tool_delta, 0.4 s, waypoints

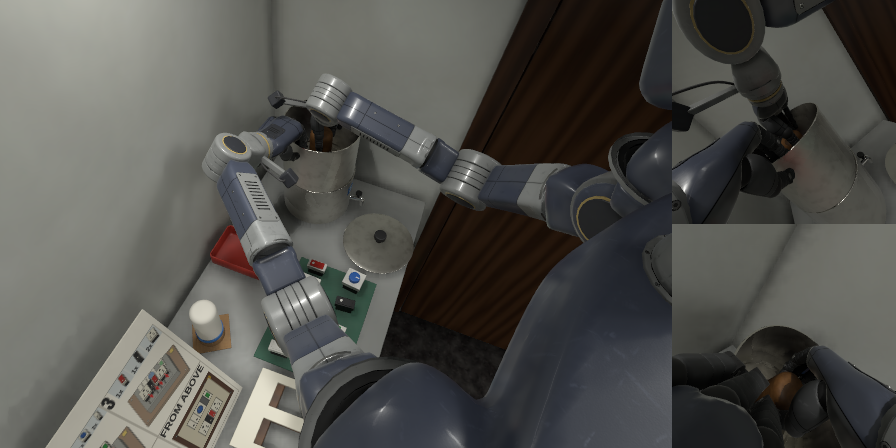R 27 693 740, 0 100 0, 7 0 100, 44, tips 15 18 124, 21 77 126, 3 78 125, -12 70 121, -28 86 109. L -23 668 668, 24 89 40, -46 46 -76, 0, tips 16 -39 124, 22 -54 125, 5 -55 124, -12 -65 120, -26 -77 109. Base. Camera 1638, 7 81 58, 100 -9 0

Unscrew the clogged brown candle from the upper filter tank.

R498500499500500471485t503537488i499477495m501487497r500500500l500498500 L499500500501500499500t504477490i499509496m500513493r500504499l499503500 B500500500
